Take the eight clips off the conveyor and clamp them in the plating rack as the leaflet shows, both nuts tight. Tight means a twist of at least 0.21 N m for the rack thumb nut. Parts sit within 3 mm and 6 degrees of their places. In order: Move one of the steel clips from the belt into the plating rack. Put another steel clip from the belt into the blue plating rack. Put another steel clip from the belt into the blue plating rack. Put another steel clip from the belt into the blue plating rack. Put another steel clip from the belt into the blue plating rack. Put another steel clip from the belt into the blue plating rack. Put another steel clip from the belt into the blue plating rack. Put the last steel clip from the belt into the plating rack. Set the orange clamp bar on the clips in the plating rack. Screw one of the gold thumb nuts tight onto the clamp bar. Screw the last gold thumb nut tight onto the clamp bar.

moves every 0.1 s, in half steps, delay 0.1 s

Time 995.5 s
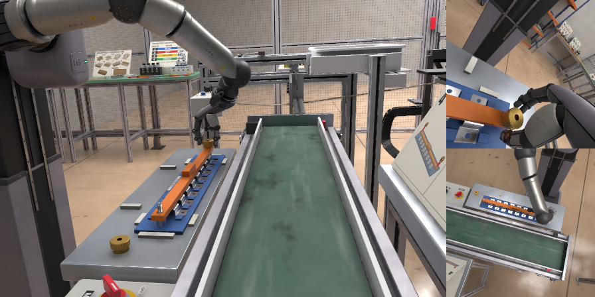C515 R486560497500600500422501563036t512515604i520564606m506563605r492534555e454475455

hold
Rt500504500i500495500m500496500
Rt500505500i500494500m500495500
Rt500505500i500494500
Rt500505500i500494500m500495500
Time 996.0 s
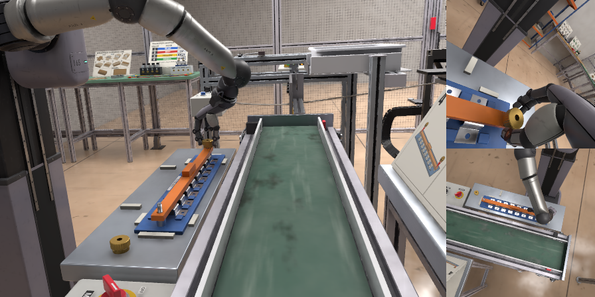C515 R486561497500600500422501563029t512518604i520559606m506559605r492534555e454475455

Rt500504500i500494500m500495500
Rt500499500i500499500m500498500
Rt501506499i499496499m500498499
Rt501514497i499494498m499496498r500500498
R500500500500506500500t502519495i499491497m499493497
R498500501500544500500r500500497
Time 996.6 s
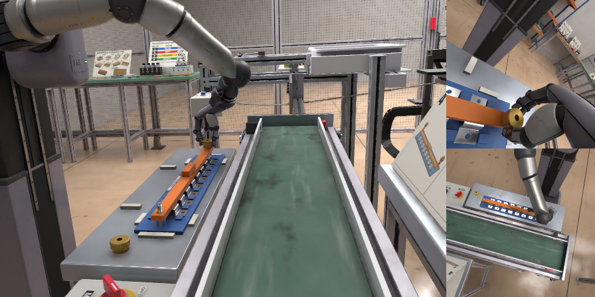C515 R486561497500600499422501563024t513520605i520557606m505557605r492534554e454475455

R498498501500586500500t501517495i499489497m500492497
R498498501500616500500r500500498
R499498502502626499500t502517495r500500498
R499498502502628499500t503517495m500492498r500500498
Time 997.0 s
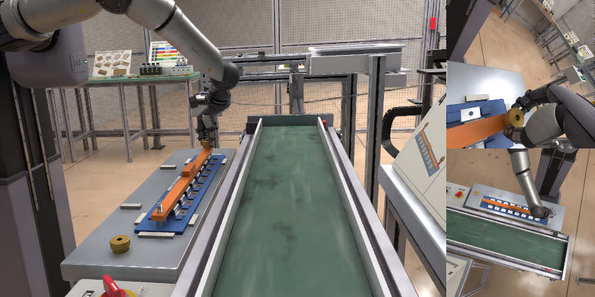C515 R486561497500600499465501594022t511521604i521556605m505556605r492534552e451471447

R499498502502630499500
R499498502500630500500t504518495m500493498r500500498
R501498502500628500500
R501498502500628500500e499462527
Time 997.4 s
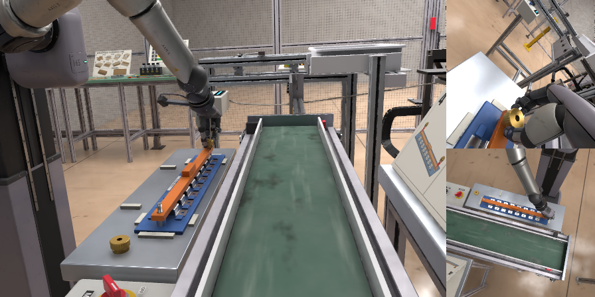C515 R486561497500600500544500590022t510521604i521555605m505556605r492534549e445462440

R501498502500628500500t505518495r500501498
R498498501498628501500e518492547
R499500502498628501500
R499500502498628501500
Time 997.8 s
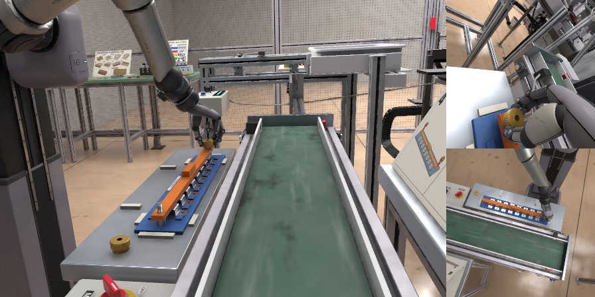C515 R486561497499600501595500531022t511521604i521555605m505556605r492535547e446457446

R499498502498628499500t505518495r500501500
R499498502498628499500
R499498504498628501500e525540564
R499500504498628501500
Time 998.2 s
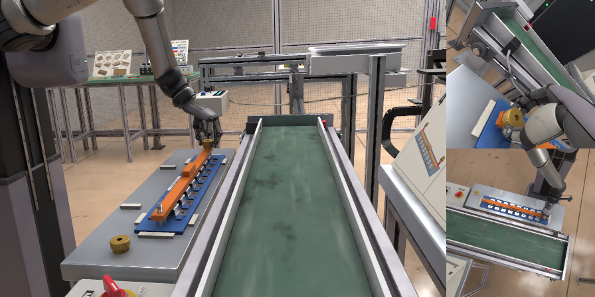C515 R486561497500600501588500453022t513520605i521555605m505555605r492536547e451459458

R499500504500628500500
R499498504500628500500
R499498504500628500500
R501500504500628500500
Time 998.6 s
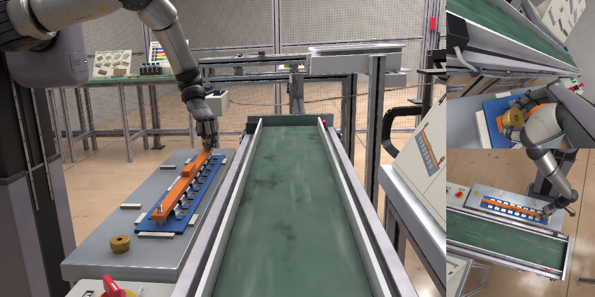C515 R486561497500600500527500404022t513520605i521555605m505555605r492536547e454468467

R501500504500628500500
R501498504500628500500
R501498504500628500500
R501500504500628500500
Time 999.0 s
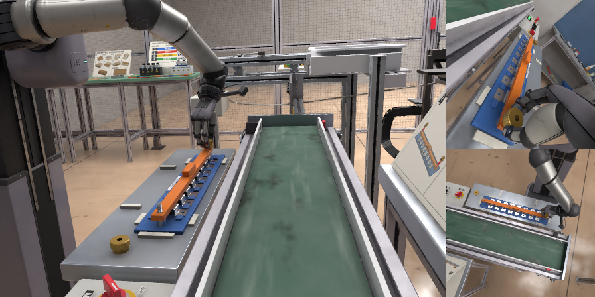C515 R486561497500600500449500414022t513521604i521555606m505556605r492536547e456478471

R501500502500628500500
R501500502499628498500
R501498502499628498500
R500498500500628500500
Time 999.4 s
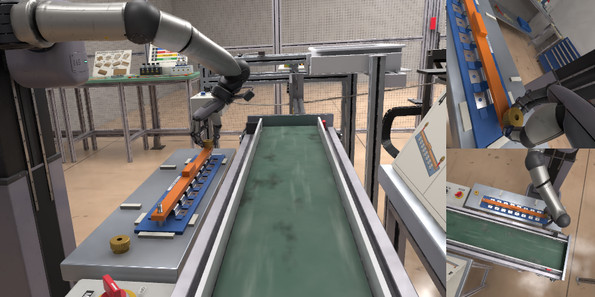C515 R486561497500600500403500477022t513521604i521556606m505556605r492536547e456485467

R500500500500628500500
R500500500500628500500
R500498500500628500500
R500498500500628500500
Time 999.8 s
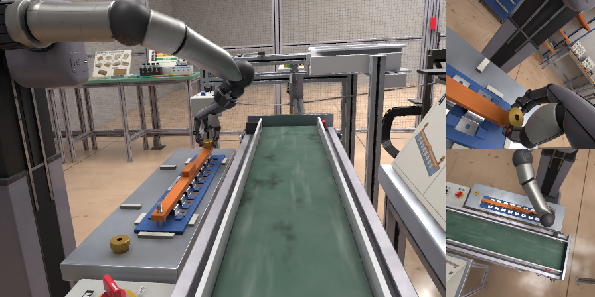C515 R486561497500600499416500554022t513521604i521556606m505556605r492536547e454486453

R500498500501622498500
R498498501501584498500t502518495i497489497
R498498501502542499500
hold
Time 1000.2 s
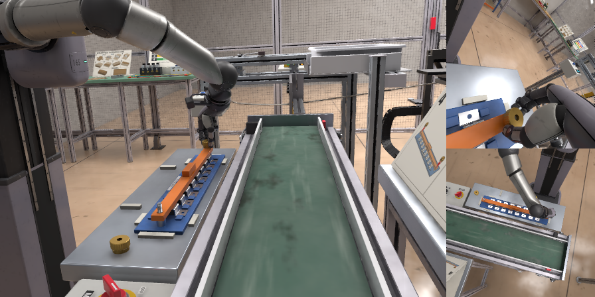C515 R486561497500600500466500594022t513521604i520556606m505556605r492536547e447481437

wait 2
Rt502509498i499494499m500496499
Rt500499500i501500500m500499500
Rt500498500i500501500m500501500
Rt500497500i500503500m500503500
Rt500497500i499504500m500504500
Rt500495500i499507500m500507500r500499502
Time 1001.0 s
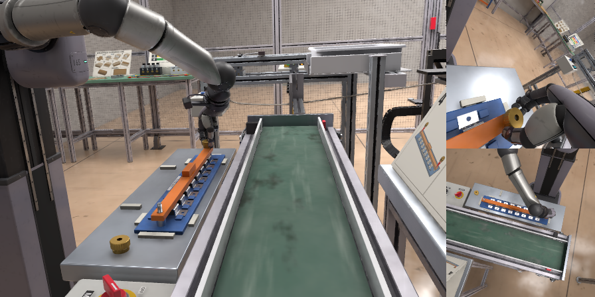C515 R486561497500600500468500595027t512518605i520558606m505557605r492536547e446481436

Rt500497500i500505499m500505500r500499504
Rr500499504
Rr500499505
Rr500499504
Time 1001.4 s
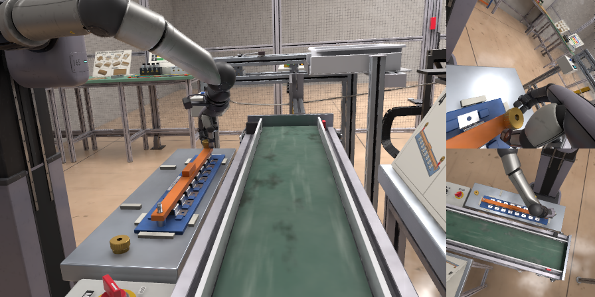C515 R486561497500600500468500595036t512515604i520564605m505564605r492535551e446481436

R499500502499476498500r500499504
R499500502499434498500r500500502
R499500502499396498500i500499500
R499498504500378500500
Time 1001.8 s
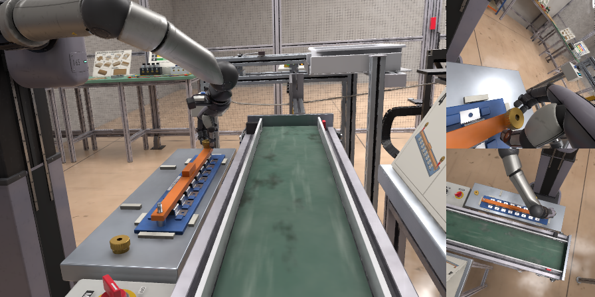C515 R486561497501600500453500589037t512515604i520564605m505564605r492533555e448482439

R499498504498372501500
R499498502498370501500
R497498503498370501500
R497498503498372501500
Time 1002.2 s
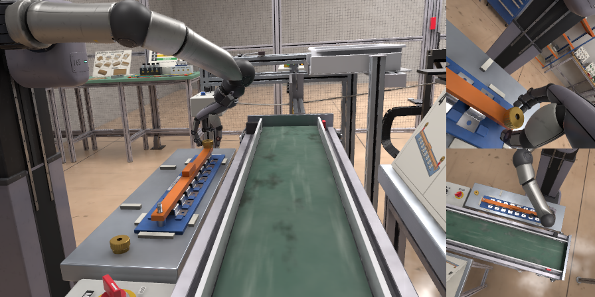C515 R486561497501600500405501530036t512515604i520563605m505564605r492534555e454487456

R499496502498372501500
R498498501498372501500
R498498501500372500500
R498498501500372500500e502456520
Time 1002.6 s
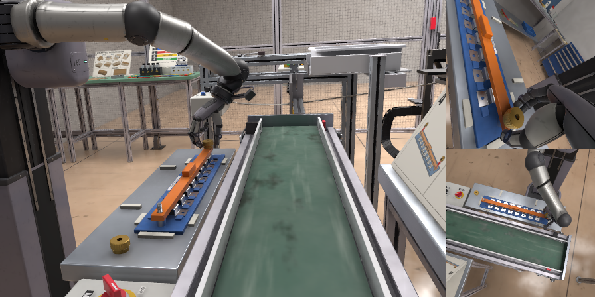C515 R486561497500600500412500452036t512515604i520563605m505564605r492534555e456485468

R498498501500372500500
R498498501499372498500
R498498501500372500500
R498498501500372500500
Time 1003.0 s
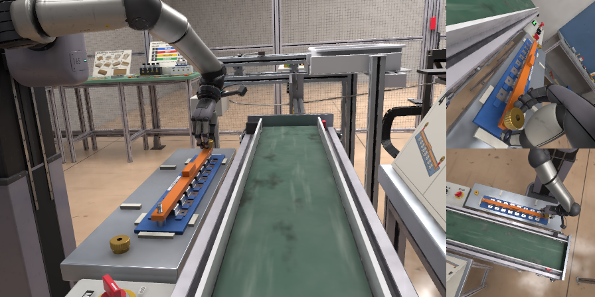C515 R486561497500600500474501403036t512515604i520563605m505564605r492534555e456477470

R498498501500372500500
R498498501500372500500
R498498501500374500500
R498498501500374500500
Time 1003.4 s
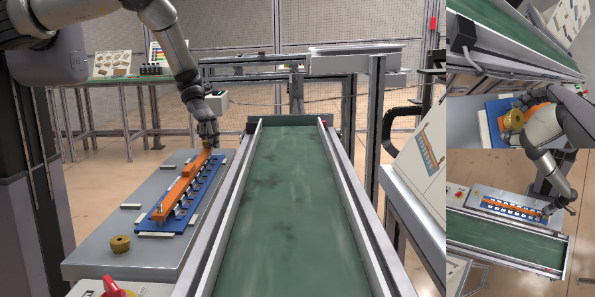C515 R486561497500600500552500415036t512515604i520563605m505564605r492534555e454467465

R498498501500372500500
R499498502500372500500
R499498502500372500500
R499498502502372499500
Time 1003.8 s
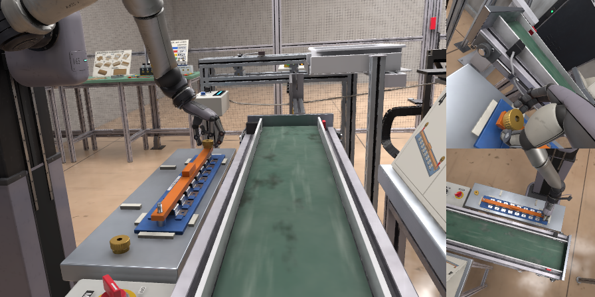C515 R486561497499600500598500478036t512515604i520563605m505564605r492534555e450459456

R498498501502372499500
R500500500500374500500
R501500498500374500500
R502500499500372500500
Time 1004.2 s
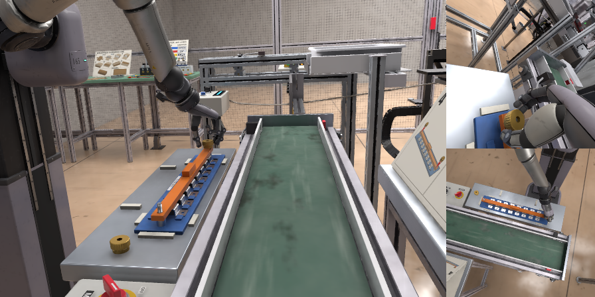C515 R486561498500600500583500555036t512515604i520563605m505564605r492534555e446457446

R501498498500372500500e502542477
R501498498500372500500
R502498499502374499500
R501498502500374500500
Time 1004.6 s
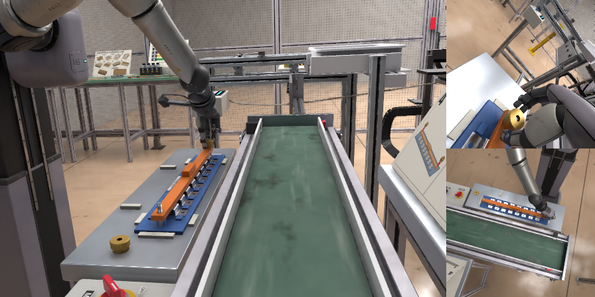C515 R486561497500600499518501598036t512515604i520563605m505564605r492534555e446463441

R499500502501372502500
R499498502499372502500
R497498503501396502500
R497498503500440500500
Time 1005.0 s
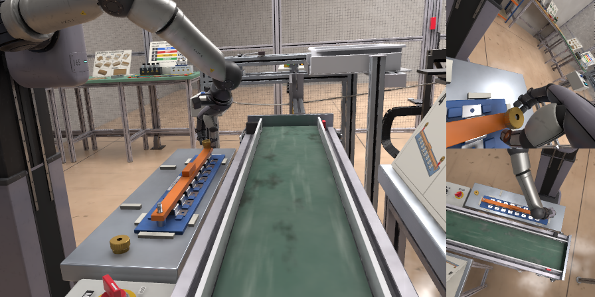C515 R486561497500600500441500581036t512515604i520563605m505564605r492534555e452473450

hold
hold
hold
R499498502
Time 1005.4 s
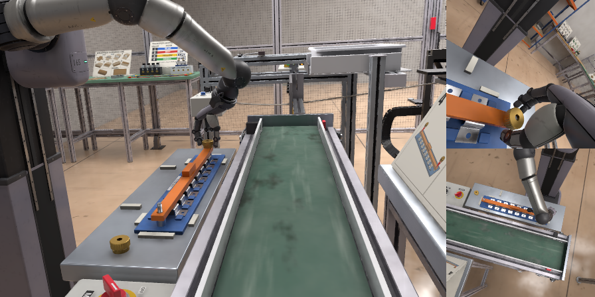C515 R486561497500600500422500563036t512515604i520563605m505564605r492534555e454476455

Rt500505500i500495500m500495500
hold
Rt500505500m500495500
Rt500505500i500496500m500494500
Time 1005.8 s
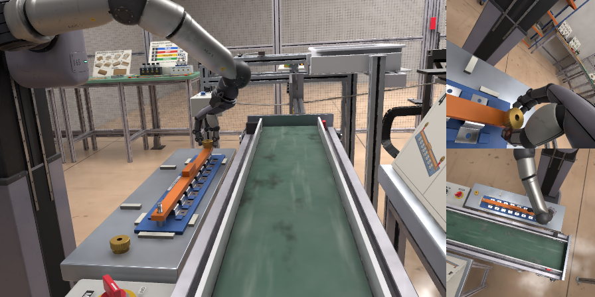C515 R486561497500600500422500563028t512518605i520559605m505560606r492534555e454476455

Ri500496500m500494500
Rt500499500i500496500m500499500
Rt501506498i499498499m500497498
Rt501513497i499496499m500495497r500500498
Rt502519495i499494498m500492497
Ri499493498r500500497
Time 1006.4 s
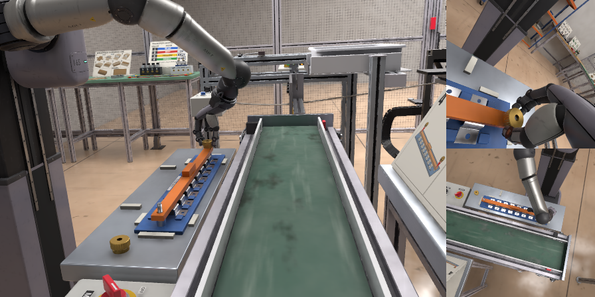C515 R486561497500600500422500563024t513520604i520557605m505557605r492534555e454476455

R498498501500522500500i499492498m500491497
R499498502500566500500r500500498
R498498501500604500500r500500498
R498498501500622500500t501517495r500500498e467450435
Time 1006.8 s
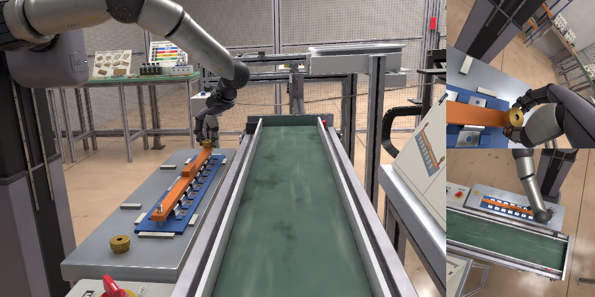C515 R486561497500600500433501574023t513521604i520557605m506556605r492534552e453474452

R498498501500628500500
R499498502500628500500r500500498
R499498502502628499500
R501498502502628499500
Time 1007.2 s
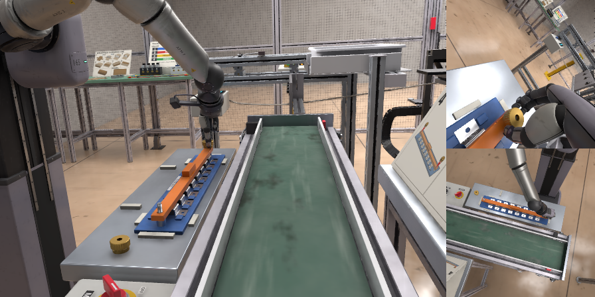C515 R486561497500600499504501600022t511521604i520556605m506556605r492534550e447465441

R501498502500628500500t504517495r500501498
R501498502500628500500e507470538
R501498502498628501500
R501498502498628501500e521494558
